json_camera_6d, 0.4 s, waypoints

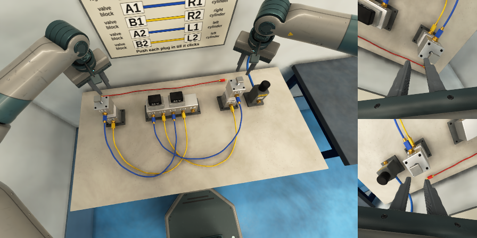R 269 -206 667, 11 23 97, -87 -45 21, 31. L -302 -124 640, -13 26 96, -69 66 -27, 31. Base. Camera 797, -1 -40 -92
{"right": {"position": [0.269, -0.206, 0.667], "rotation": [-0.480, 0.864, -0.151, -0.870, -0.448, 0.207], "gripper": 0.031}, "left": {"position": [-0.302, -0.124, 0.640], "rotation": [0.708, 0.699, -0.098, -0.695, 0.665, -0.275], "gripper": 0.031}, "base": [0.000, 0.000, 0.000]}

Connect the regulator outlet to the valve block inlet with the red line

{"right": {"position": [0.269, -0.206, 0.666], "rotation": [-0.481, 0.864, -0.150, -0.870, -0.448, 0.206], "gripper": 0.031}, "left": {"position": [-0.302, -0.124, 0.639], "rotation": [0.708, 0.699, -0.097, -0.694, 0.665, -0.274], "gripper": 0.031}, "base": [0.069, 0.002, -0.001]}
